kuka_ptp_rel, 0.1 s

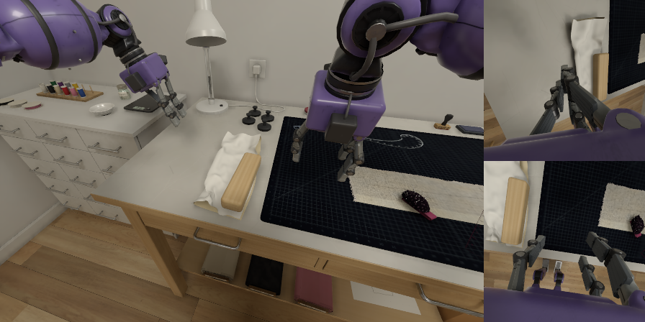R joints 139 66 -87 118 -83 82 84, 543 -47 185, 28 -1 -96, -4 -100 0, 77. L joints 127 86 -99 68 -49 79 11, 674 361 162, 10 -40 -91, 8 -91 41, 4. Torso joints 395. Camera 196 22 430, 75 21 -63, 26 -96 0

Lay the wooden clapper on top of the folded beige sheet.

R: PTP_REL {A1 0.00, A2 0.06, A3 0.01, A4 0.05, A5 0.00, A6 0.00, A7 -0.01}
L: PTP_REL {A1 0.04, A2 0.02, A3 0.00, A4 0.08, A5 -0.03, A6 -0.02, A7 0.07}
L: GRIP(6.2)
